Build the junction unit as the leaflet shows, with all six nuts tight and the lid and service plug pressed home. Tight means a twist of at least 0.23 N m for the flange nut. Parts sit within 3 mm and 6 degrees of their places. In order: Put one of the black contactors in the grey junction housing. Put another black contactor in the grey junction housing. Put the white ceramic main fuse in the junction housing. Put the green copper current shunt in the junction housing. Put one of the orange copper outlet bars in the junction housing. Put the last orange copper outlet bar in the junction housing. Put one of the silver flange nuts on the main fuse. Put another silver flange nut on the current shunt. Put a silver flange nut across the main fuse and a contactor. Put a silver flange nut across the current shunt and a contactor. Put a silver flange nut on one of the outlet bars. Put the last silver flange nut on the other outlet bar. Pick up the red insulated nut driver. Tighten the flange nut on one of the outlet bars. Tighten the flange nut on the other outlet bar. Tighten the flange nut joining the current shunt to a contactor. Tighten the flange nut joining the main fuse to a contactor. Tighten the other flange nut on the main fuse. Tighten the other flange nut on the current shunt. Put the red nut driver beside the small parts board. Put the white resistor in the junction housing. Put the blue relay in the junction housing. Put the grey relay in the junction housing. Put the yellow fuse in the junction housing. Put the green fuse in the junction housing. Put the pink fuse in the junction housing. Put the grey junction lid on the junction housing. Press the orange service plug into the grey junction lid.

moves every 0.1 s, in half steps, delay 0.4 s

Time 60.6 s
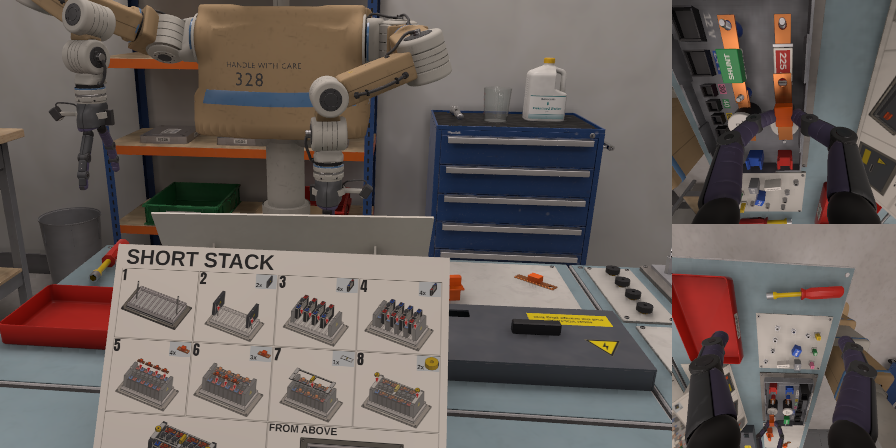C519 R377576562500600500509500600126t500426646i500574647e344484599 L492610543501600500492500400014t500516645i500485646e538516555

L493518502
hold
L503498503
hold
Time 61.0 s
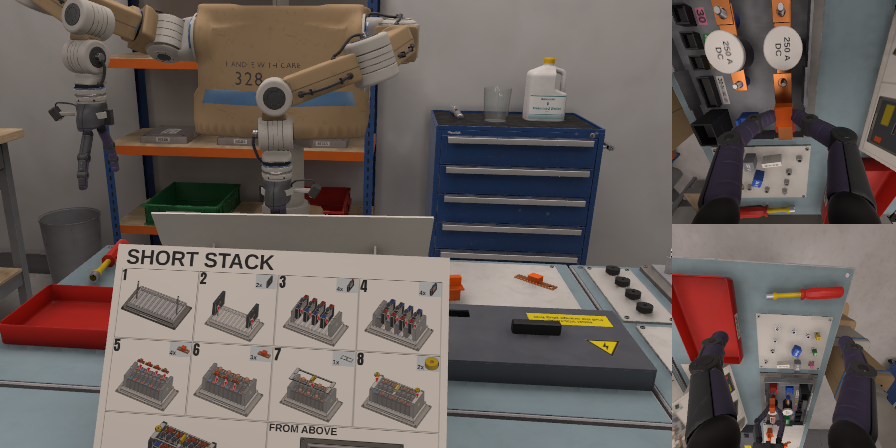C519 R376576562500600500509500600126t500426646i500574647e344484598 L468612546501600501490501400014t500516645i500485646e514519559

hold
hold
L506498502
L507498504
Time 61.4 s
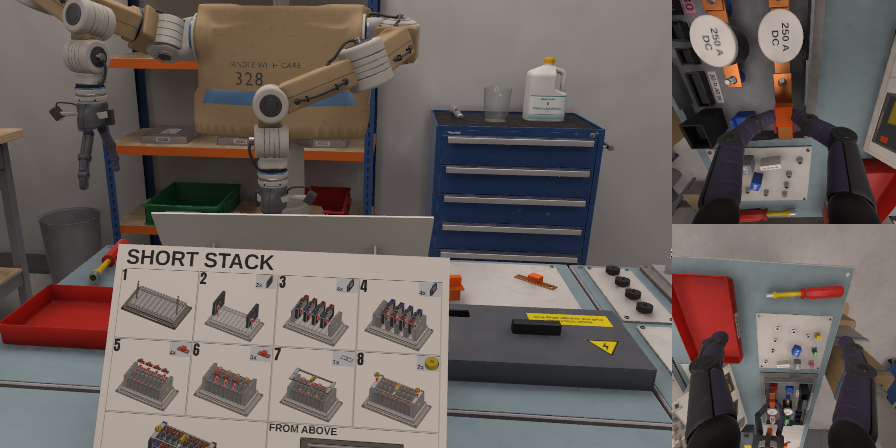C519 R377576562500600500509500600126t500426646i500574647e344484598 L468614546500600500490500401014t500516645i500485646e514520559

hold
hold
hold
hold
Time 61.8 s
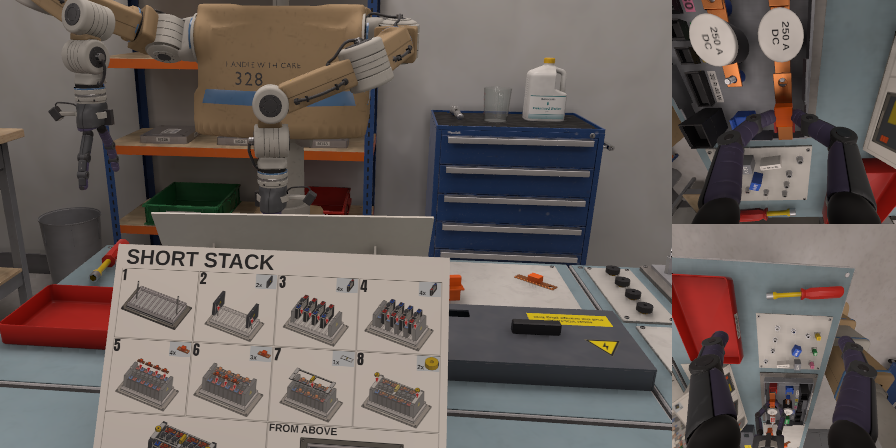C519 R377576562500600500509500600126t500426646i500574647e344484598 L468614546500600500490500401014t500516645i500485646e514520559

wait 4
L500498503
L499500502499502502500
L500504503
L503508503
L503508503
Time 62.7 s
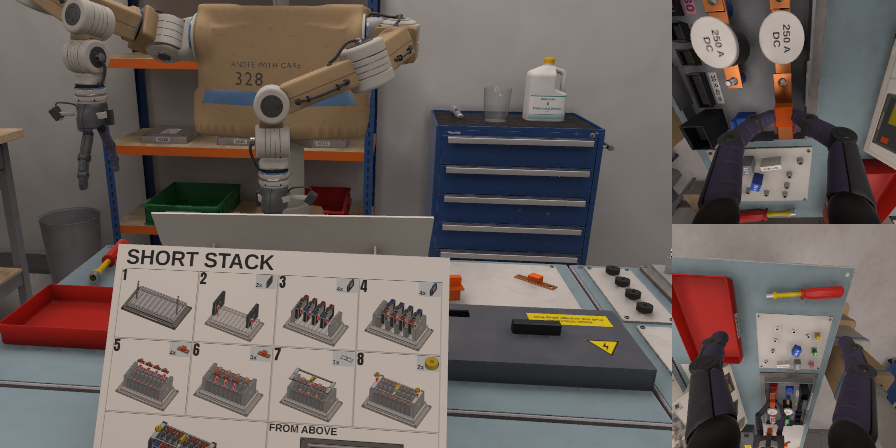C519 R377576562500600500509500600126t500426646i500574647e344484598 L468614546500600500490500401014t500516645i500485646e514520559

L503506503
L503504503
L502504501
hold
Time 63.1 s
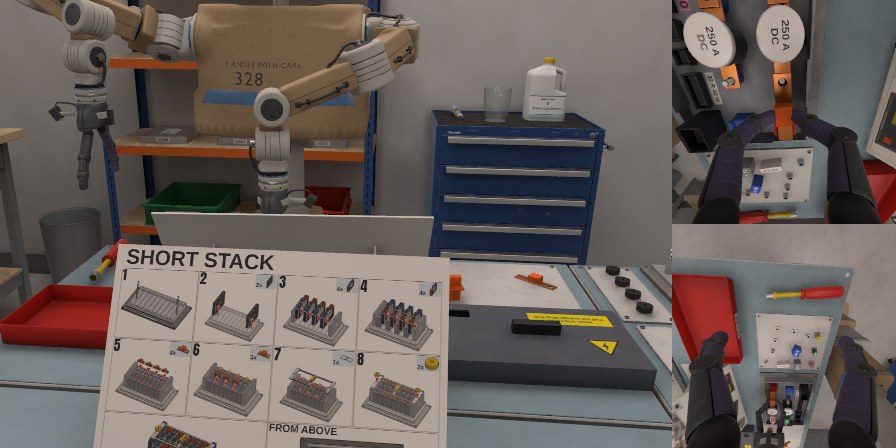C519 R377576562500600500509500600126t500426646i500574647e344484598 L468616546500600500489500401014t500516645i500485646e514521559

L503498503
hold
hold
L503504503
